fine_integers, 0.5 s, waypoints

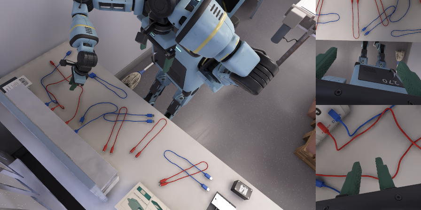R 547 -216 97, 48 -18 -86, -38 -93 -2, 27. L 341 133 519, 0 0 -100, 0 -100 0, 110. Base. Camera 685 452 1008, -42 -30 -86, -76 63 15
54720,-21563,9694,28959,-5724,7944,2719,34128,13332,51877,31410,9,-22,11000,0,0,0

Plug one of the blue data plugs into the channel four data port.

42888,-25836,8634,24068,-14468,6601,2719,34067,13311,51966,31411,6,1,11000,-4,2,0
